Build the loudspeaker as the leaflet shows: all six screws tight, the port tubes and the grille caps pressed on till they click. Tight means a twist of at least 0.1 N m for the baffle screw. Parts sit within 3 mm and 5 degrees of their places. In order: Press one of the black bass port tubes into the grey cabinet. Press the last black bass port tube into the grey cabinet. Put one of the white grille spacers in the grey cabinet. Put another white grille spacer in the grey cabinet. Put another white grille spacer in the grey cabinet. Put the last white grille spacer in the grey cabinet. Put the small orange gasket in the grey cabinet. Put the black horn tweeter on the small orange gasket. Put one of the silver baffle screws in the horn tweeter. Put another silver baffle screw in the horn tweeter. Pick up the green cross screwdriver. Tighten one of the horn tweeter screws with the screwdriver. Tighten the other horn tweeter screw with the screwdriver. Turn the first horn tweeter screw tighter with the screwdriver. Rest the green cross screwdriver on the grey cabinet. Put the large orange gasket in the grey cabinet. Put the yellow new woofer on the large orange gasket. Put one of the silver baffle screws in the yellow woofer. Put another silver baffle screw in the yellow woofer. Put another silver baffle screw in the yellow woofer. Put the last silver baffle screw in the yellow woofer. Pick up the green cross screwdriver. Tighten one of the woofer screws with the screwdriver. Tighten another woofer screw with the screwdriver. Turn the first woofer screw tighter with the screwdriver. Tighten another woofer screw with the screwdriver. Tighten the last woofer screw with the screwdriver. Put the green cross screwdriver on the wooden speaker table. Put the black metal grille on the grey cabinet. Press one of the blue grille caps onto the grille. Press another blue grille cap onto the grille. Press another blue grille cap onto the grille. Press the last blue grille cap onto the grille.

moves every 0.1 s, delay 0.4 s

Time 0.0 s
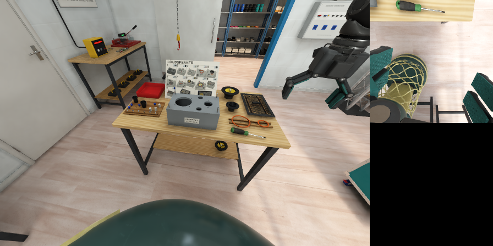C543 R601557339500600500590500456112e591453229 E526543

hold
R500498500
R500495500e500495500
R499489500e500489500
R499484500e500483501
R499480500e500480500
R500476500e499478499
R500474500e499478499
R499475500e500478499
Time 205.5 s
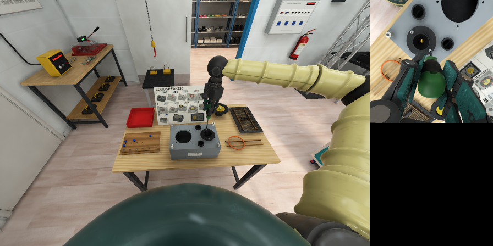C548 R536615380500600500438500578030e647556334 E495548

R500501499500470500500
R500500499500489500500
R499502500
R499503500500503500500
R498503500500521500500e500503501
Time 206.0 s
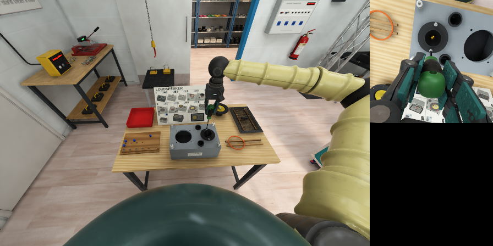C548 R537615380500600500400500498030e648559333 E495548

R498502500500540500500
R498502501500550500500e499499501
R498502501500552500500
R498502501500552500500e500498500
R499502501501552500500
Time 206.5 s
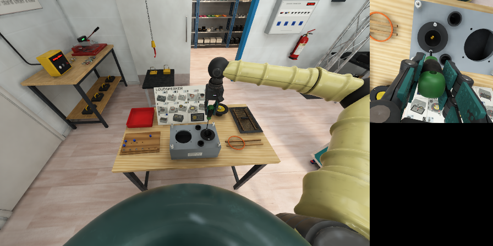C548 R537616380500600500401500514030e648559334 E495548

R499502502501552500500e500499500
R499502502500552501500
R499502502501552500500e501497499
R500502501501552500500
R500502501501552500500e500497499
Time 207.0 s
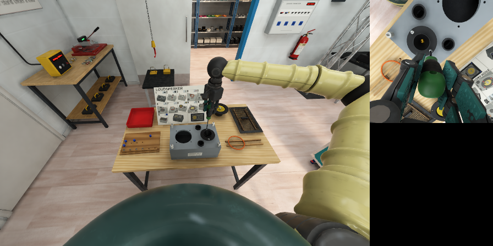C548 R536616380501600500454500589030e647557334 E495548

R500502502500552500500
R501502502500552500500e501498499
R501502501501552500500
R501502500501552500500e503498497
R501502500501552500500
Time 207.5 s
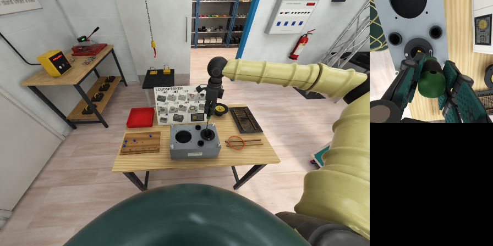C548 R537616381500600500545500589030e647554334 E495548

R501502500500552500500e502499498
R500502500500552500500
R500502499501552500500e502498498
R500502499501552501500
R501502499501551501500e502499497
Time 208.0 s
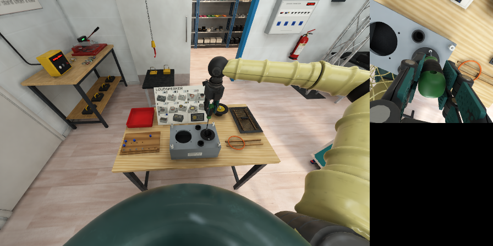C548 R537616382500600500599500514030e647552334 E495548

R500502499501551501500
R500502498501552501500e503497496
R499502498501552500500
R499502498501551500500e501497498
R499502499501537501500
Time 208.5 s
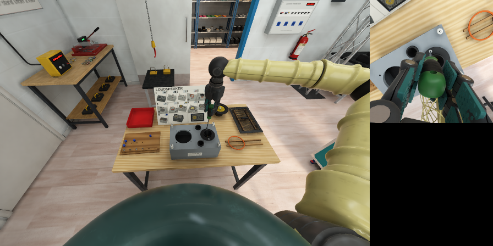C548 R538616382501600499569499428030e647550333 E495548

R500502500501517501500
hold
hold
R500499501501481500500
R500496502500462500500e502504500
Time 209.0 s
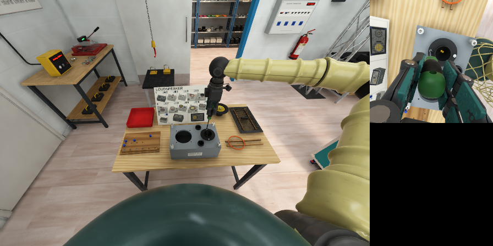C548 R538616381500600500496500400030e648547332 E495548

R500496502500453500500e500507502
R499498501501450500500e499505502
R498500501500448500500
R498499501500448500500e499505502
R498499501500448500500
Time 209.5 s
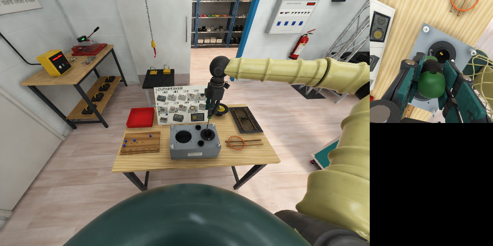C548 R539615381500600500530500405030e648548331 E495548

R498500500500447500500e500507502
R497500500500447500500
R497500500500448500500e498505503
R497499500500448500500e498506503
R498500499500447500500
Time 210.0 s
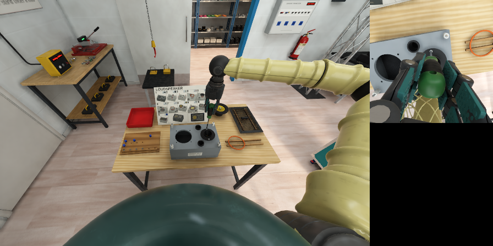C548 R538615382500600500596500471030e648550332 E495548

R498500499500447500500e499505502
R498499499500448500500
R498500498500448500500e500505501
R498500498500447500500e501508501
R499500498500447500500
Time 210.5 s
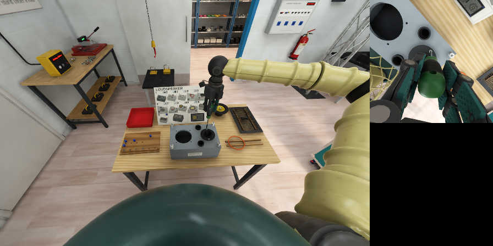C548 R537615382500600500578500563030e647553333 E495548

R500499498499448500500e501503500
R500499498500448500500
R500500498500448500500e501506500
R500500498500447500500
R501500498500447500500e501507500
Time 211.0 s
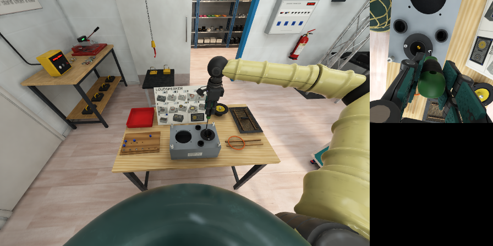C548 R536615381500600500491500600030e647556334 E495548

R501499499500448500500
R501500499500448500500e500504500
R500500499500451500500
R500500499500469500500
R500501500500489500500e499504501
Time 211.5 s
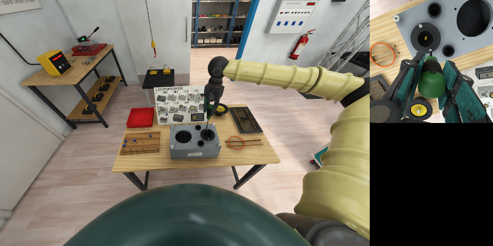C548 R537615380500600500412500548030e648558334 E495548

R500502500
R499503500500503500500
R498503500500521500500
R498502500500540500500e500498500
R498502500500550500500
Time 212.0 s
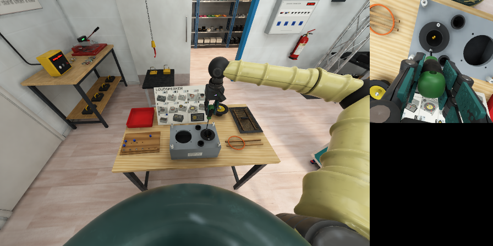C548 R537615380500600500400500494030e648560334 E495548

R498502501500552500500e500497500
R498502501500552500500e499500501
R498502501500552500500
R499502502500552501500e500496499
R499502502501552501500e500497499
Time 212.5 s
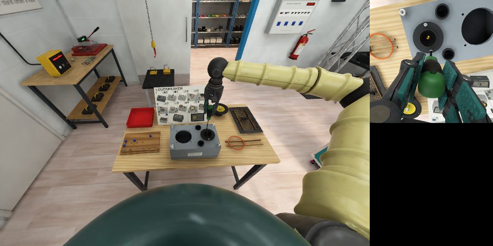C548 R537616380501600500413500550030e648559334 E495548

R499502501501552500500e500500500
R500502501501552500500
R500502502500552500500e501497499
R500502502500552500500
R500502501501552500500e500497499
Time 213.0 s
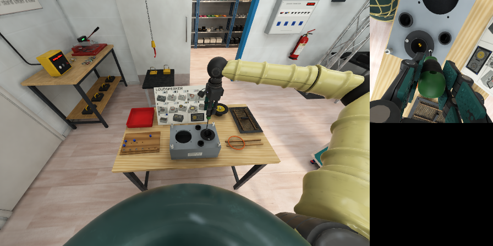C548 R536616381500600500490500599030e647556335 E495548

R501502500501552500500
R501502500501552500500e503497497
R501502500500552500500
R501502500500552500500e502498498
R501502499500552500500
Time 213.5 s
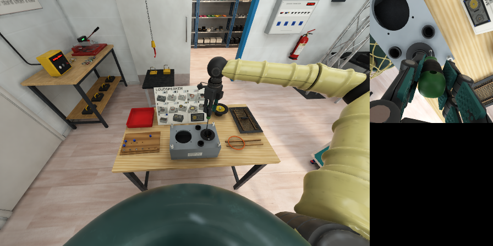C548 R537616382501600500575500566030e647554334 E495548

R501502499501552500500e503498497
R500502499501552501500
R500502499501552501500e501499498
R500502499501552500500
R500502499501552501500e502497497
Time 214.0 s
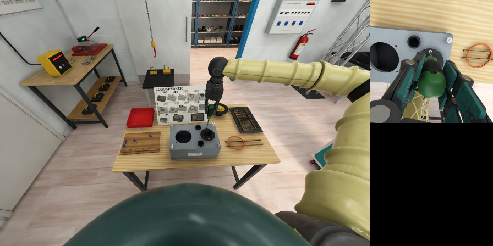C548 R538616382501600500597499477030e647552333 E495548

R500502499501552501500
R499502498501552500500e501496498
R499502499501537500500
R499502500501516500500
R500502500
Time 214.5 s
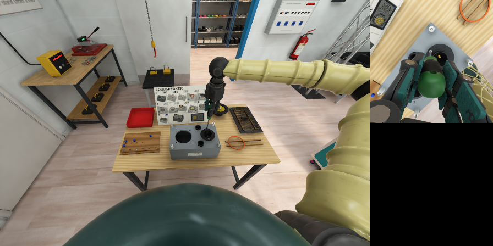C548 R538616381501600499546499411030e647550333 E495548

R500502500501501501500
hold
hold
R499499501501487500500e499503501
R499497501501469500500
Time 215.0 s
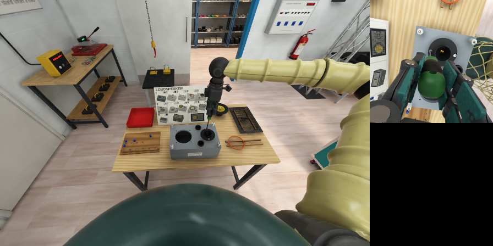C548 R538616381500600499496499400030e648548332 E495548

R499496502500457500500e501504501
R500497502501451501500e500507501
R500499501500448500500
R499500501500448500500e499505502
R497500501500448500500
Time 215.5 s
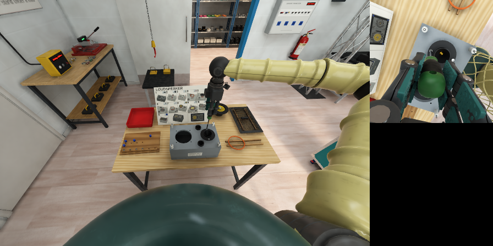C548 R538615381500600500525500403030e648548332 E495548

R497500500500447500500e498506503
R497499500500447500500
R498500500500448500500e499505502
R498500500500448500500e499505502
R498500499500447500500e499506502
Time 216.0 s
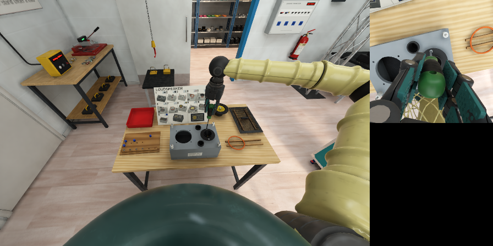C548 R538615382500600500594500465030e648551332 E495548

R498499499500447500500
R498499499500448500500e499506502
R498499498500448500500
R498500498499448500500e501506501
R498500498500447500500
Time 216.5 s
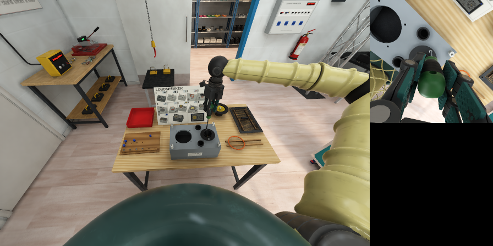C548 R537615382500600500581500559030e647554333 E495548

R499500498500447500500e500506501
R500499498500448500500
R500500498500448500500e501505500
R500500498500448500500
R501500498500448500500e500505500
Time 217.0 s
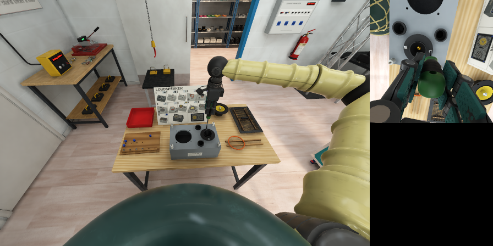C548 R536615381500600500497500600030e647556334 E495548

R501499499500447500500
R501500499500447500500e502506499
R501499499499448500500
R500500499499463500500
R500501500500484500500
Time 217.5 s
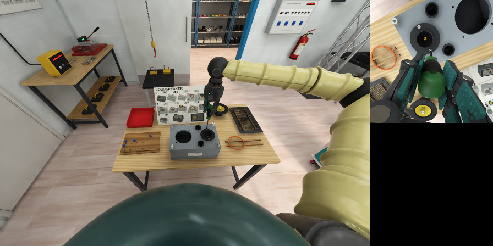C548 R537615380500600500416500554030e648558334 E495548

R499502500
R499503500e502506500
R499503500500515500500e500505501
R498502500500537500500
R498502500501549500500e499496500
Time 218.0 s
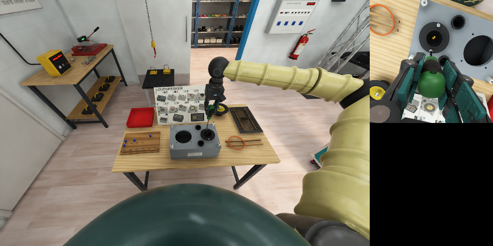C548 R537615380500600500400500494030e648559334 E495548

R498502500501552500500
R498502501500553500500e500497500
R499502502500554501500e498500501
R499502502500553501500
R499502502501553500500e499496500
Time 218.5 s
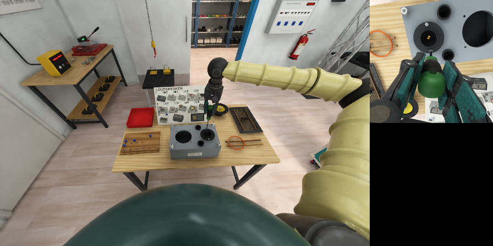C548 R537616380501600500411500545030e648559334 E495548

R499502502501553500500
R499502502501553500500e501498499
R500502502501553500500
R501502501501553500500e500497499
R501502501501553500500e502498498
